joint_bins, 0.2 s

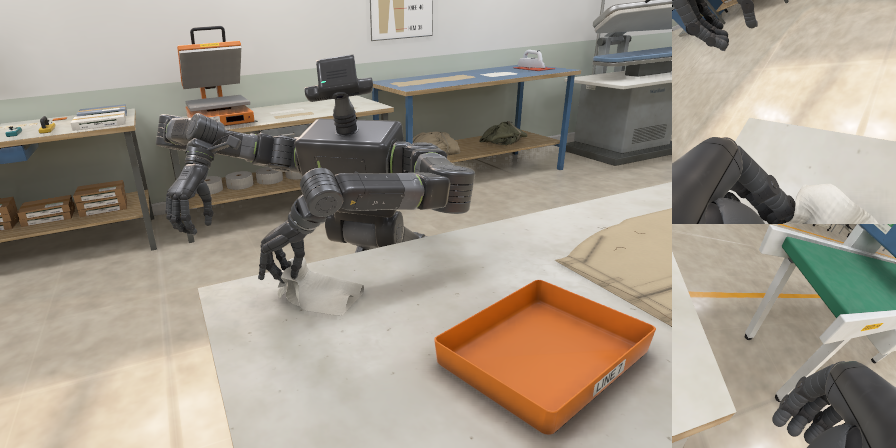R joints 130 46 -96 106 -100 78 -110, 564 -168 974, 1 13 -99, 99 -11 0, 36, tips 15 21 124, 21 72 126, 4 73 125, -13 74 121, -28 75 109. L joints 110 29 -85 73 118 -74 -41, 585 72 901, -5 1 -100, -10 99 2, 2, tips 15 -34 124, 21 -50 125, 4 -52 126, -12 -45 121, -28 -88 110. Torso joints 143. Camera 1380 584 1407, -83 -41 -39, -42 91 -6

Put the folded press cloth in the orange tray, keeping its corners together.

128 128 128 128 128 128 128 97 128 128 128 128 128 128 128 128 128 128 128 128 128 128 128 132 129 131 126 130 121 129 0 128 128 128 128 128 128 128 128 128 128 128 128 128 128 128 128
